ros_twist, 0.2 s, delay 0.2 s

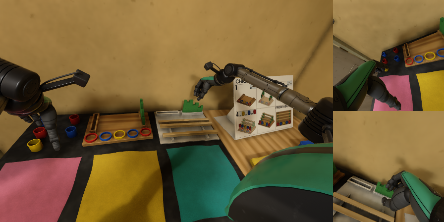R 540 -609 958, 19 25 -95, 88 -48 4, 28, tips 15 25 124, 21 68 125, 4 69 125, -12 69 122, -28 70 109. L 538 -14 1006, 0 0 -100, -100 0 0, 96, tips 15 12 123, 21 -106 124, 4 -106 125, -13 -107 122, -28 -104 102. Base. Head -38 28. Camera 134 -56 1301, 62 -54 -56, -61 -79 9

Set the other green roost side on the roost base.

right_twist: {linear: {x: 0.085, y: -0.045, z: -0.046}, angular: {x: -0.06, y: -0.04, z: 0.11}}
right_gripper: {position: 0.029}
right_thumb: {thumb_x: 0.000, thumb_y: 0.000, thumb_z: 0.000}
right_index: {index_x: 0.000, index_y: 0.000, index_z: 0.000}
right_middle: {middle_x: 0.000, middle_y: 0.000, middle_z: 0.000}
right_ring: {ring_x: 0.000, ring_y: 0.000, ring_z: 0.000}
right_little: {little_x: 0.000, little_y: 0.000, little_z: 0.000}
left_twist: {linear: {x: 0.000, y: 0.000, z: 0.000}, angular: {x: 0.00, y: 0.00, z: 0.00}}
left_gripper: {position: 0.096}
left_thumb: {thumb_x: 0.000, thumb_y: 0.000, thumb_z: 0.000}
left_index: {index_x: 0.000, index_y: 0.000, index_z: 0.000}
left_middle: {middle_x: 0.000, middle_y: 0.000, middle_z: 0.000}
left_ring: {ring_x: 0.000, ring_y: 0.000, ring_z: 0.000}
left_little: {little_x: 0.000, little_y: 0.000, little_z: 0.000}
cmd_vel: {linear: {x: 0.000, y: 0.000}, angular: {z: 0.00}}
head: {pan: 0.00, tilt: 0.00}
